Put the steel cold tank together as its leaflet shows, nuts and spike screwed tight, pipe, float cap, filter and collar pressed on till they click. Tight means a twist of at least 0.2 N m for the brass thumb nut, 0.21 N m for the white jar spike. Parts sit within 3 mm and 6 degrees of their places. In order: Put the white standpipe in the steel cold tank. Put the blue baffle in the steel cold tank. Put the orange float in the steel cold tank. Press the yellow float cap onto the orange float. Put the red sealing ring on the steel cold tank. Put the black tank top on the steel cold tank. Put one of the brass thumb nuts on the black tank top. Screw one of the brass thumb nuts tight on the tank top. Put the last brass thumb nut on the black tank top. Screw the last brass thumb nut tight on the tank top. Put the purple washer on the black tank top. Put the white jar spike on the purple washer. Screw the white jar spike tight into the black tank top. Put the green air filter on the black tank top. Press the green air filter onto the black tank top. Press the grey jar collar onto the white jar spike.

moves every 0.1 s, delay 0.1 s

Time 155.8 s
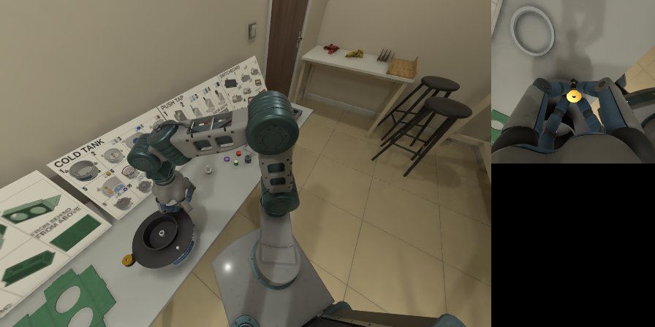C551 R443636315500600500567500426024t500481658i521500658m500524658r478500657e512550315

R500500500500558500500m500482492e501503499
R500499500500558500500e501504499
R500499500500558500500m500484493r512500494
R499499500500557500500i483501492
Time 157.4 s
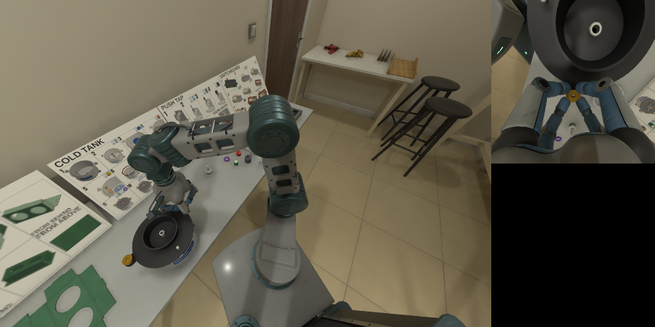C551 R443636315500600500448500585021t500481657i520500657m500521657r479500657e512552315

R499499502500558500500i484501492m502485493r513501494
R499499502500557501500i484501492m502485493r513501494
R499499502500557501500i484501492m502485493r513501494
R499499502500558501500i484501492m502485493
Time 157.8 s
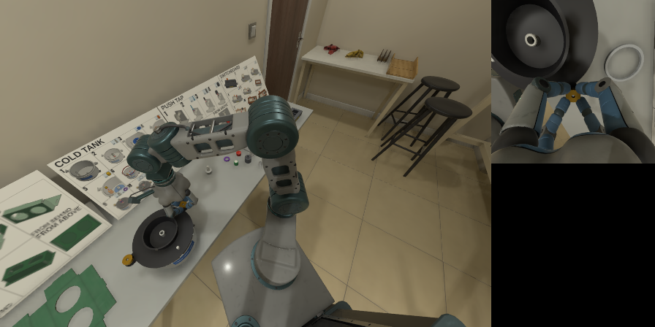C551 R443636315500600500528500596021t500481657i519500657m500521657r479500657e512552315

R499499502500558500500i484501492m502485493
R499499501500558500500i484501492m502485493
R500499501500554500500i484501492m502484492e502504498
R500499501500535500500i484501492m502484492
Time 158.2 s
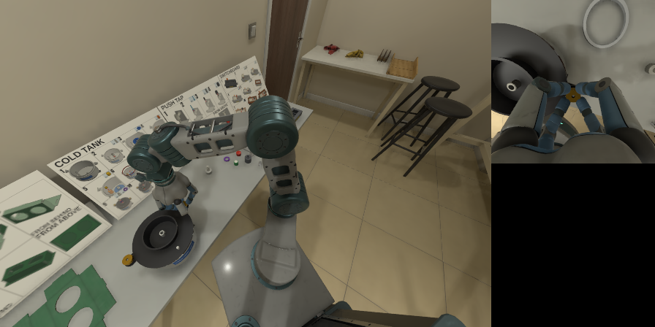C551 R443636315500600500585500553021t500481657i519500657m500521657r479500657e512552315

R500499501500514501500i484501492m502484492
Ri484501492m502484492r514501494
Ri484501492m502484492
Ri484501492m502484492r514501493
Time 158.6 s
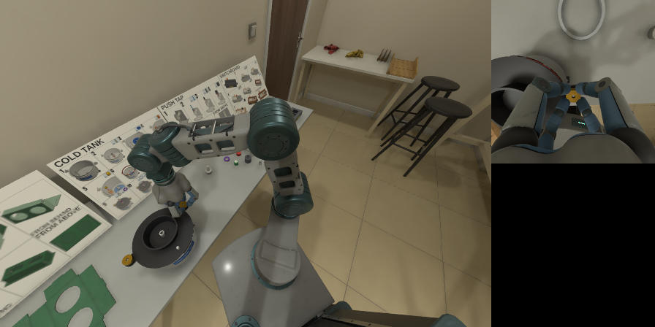C551 R443636315500600500599500514021t500481656i519500657m500522658r479500657e513553314

R500499501500498500500t500504498i492501496m501492496r507500497
R500499501500494500500t500499500i501500500m500500501r500500499
R500499501500481500500t500498500i502500500m500502500r498500500
R500499500501463500500t500496500i504500500m500504500r496500500
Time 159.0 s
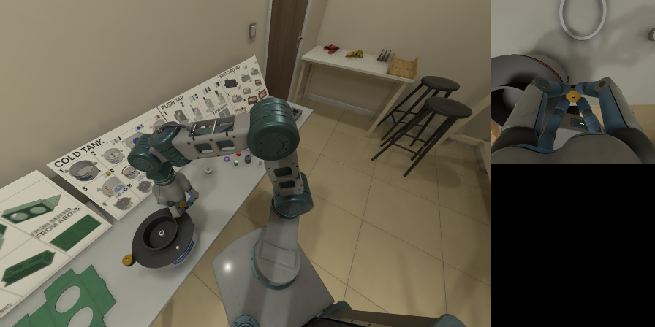C551 R443636315500600500598500518023t500480657i520500657m500522658r478500657e513553314

R500500500501451500500
R500500500500447500500
R500500500500446500500t500498500i503500500
R500500500500446500500t500498501
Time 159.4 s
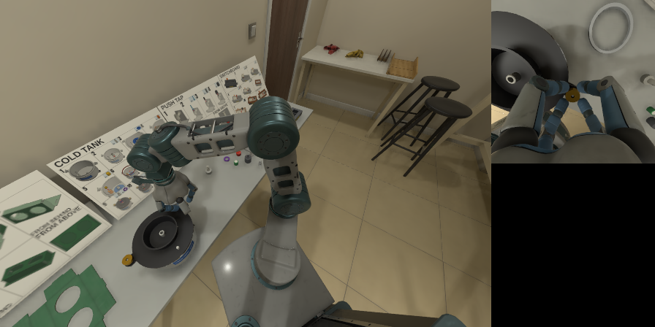C551 R443636315500600500569500572030t500477657i523500657m500526658r475500657e512552315

R500500500500446500500
R500500500500446500500
R500500500500446500500t500499500
R500500500500446500500
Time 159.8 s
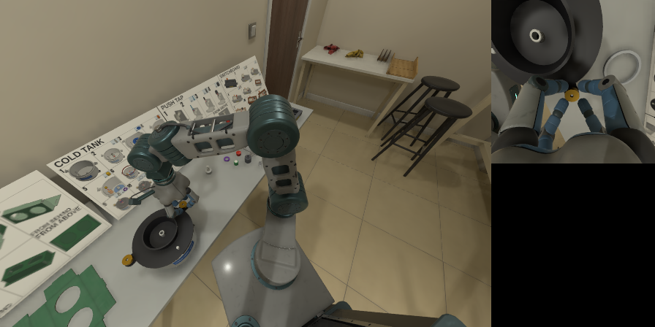C551 R443636315500600500508500600032t500475658i525500657m500526658r474500657e512551315

R500500500500446500500
R500500500501446500500
R500500500501446500500
R500500500500446500500
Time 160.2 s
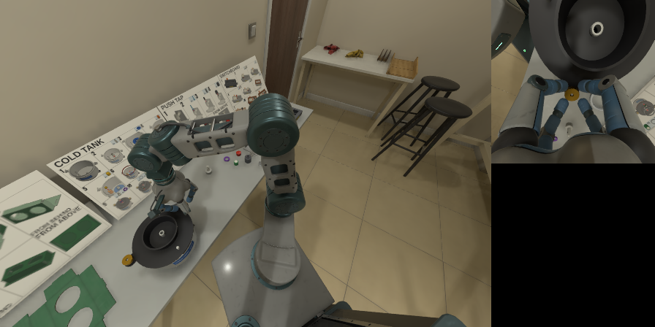C551 R443636315500600500429500570033t500474657i526500657m500526658r474500657e512551315

R501500500500446499500
R501500500500446500500
R500500499500446500500
R500499500500446500500
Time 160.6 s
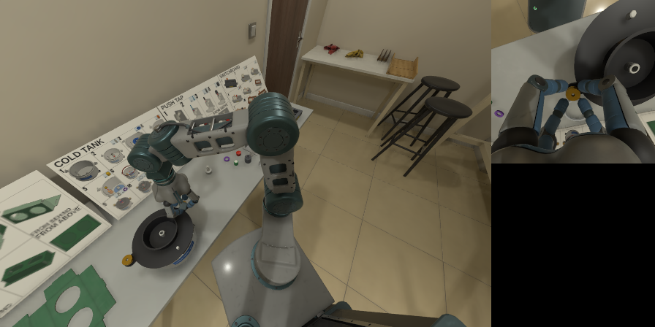C551 R443636315500600500400500499033t500474657i526500657m500526658r474500657e512550315

R500499500501446500500
R500500500501446500500
R500500500500446500500
R500500500500447500500
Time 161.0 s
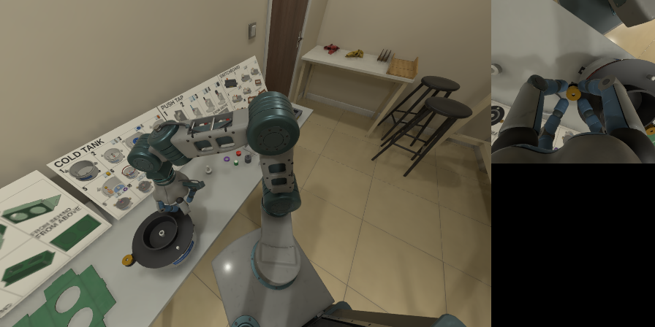C551 R443636315500600500423500436033t500474657i526500657m500526658r474500657e512550315

R500500500500447500500
R500500500501446500500
R500500500501446500500
R500500500500446500500
